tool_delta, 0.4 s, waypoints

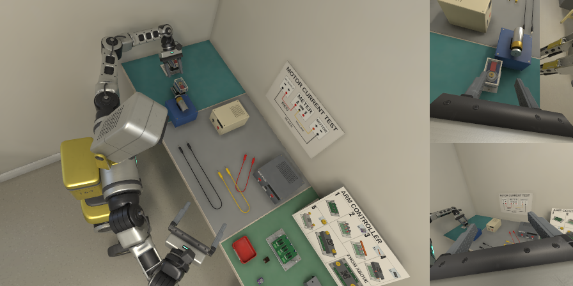R 147 800 171, 51 7 86, 86 -11 -50, 110. L 42 1155 983, 34 75 -57, -85 -1 -52, 60. Base. Camera 2164, 19 87 45, 98 -22 0

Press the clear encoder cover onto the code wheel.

R500500500 L487519475500500500500 B500500500
